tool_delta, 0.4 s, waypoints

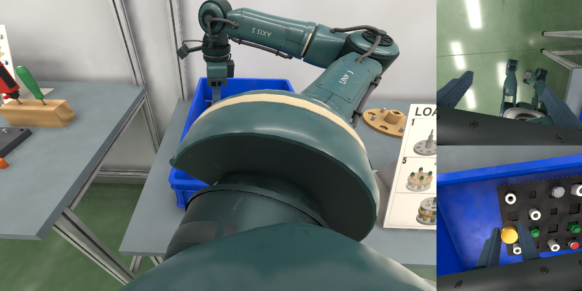R -5 279 499, 0 100 1, -5 -1 100, 27. L -376 69 -194, 0 100 0, 31 0 95, 110. Base. Head -72 42. Camera 475, 0 67 74, 100 0 0

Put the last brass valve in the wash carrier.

R499500500500500500473 L499500500500500500500 B457483494 E501500
